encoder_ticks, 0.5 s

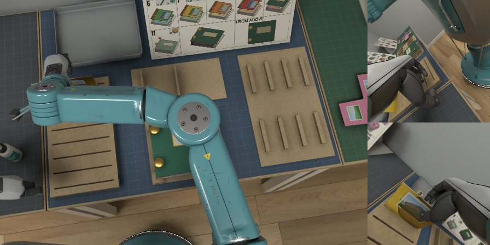R joints 111 -4 -95 76 55 -80 84, 600 94 152, 13 0 -99, 99 2 13, 30, tips 15 26 124, 21 70 125, 4 72 125. L joints 112 82 -103 135 113 -58 -45, 345 227 94, 0 0 -100, -1 100 0, 23, tips 16 -20 106, 17 -73 107, 6 -44 74. Torso joints 207. Base. Camera 199 -143 979, 29 -4 -95, -14 -99 0
3312,2002,970,2917,2676,1136,3004,30,15,26,124,21,70,125,4,72,125,3326,2980,874,3583,3339,1388,1541,23,16,-20,106,17,-73,107,6,-44,74,207,0,0,2048

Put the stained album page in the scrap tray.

3308,2002,968,2918,2672,1138,3007,17,16,30,123,21,64,124,4,67,124,3326,2980,874,3583,3339,1388,1541,23,16,-20,107,16,-73,107,7,-44,73,207,0,0,2048
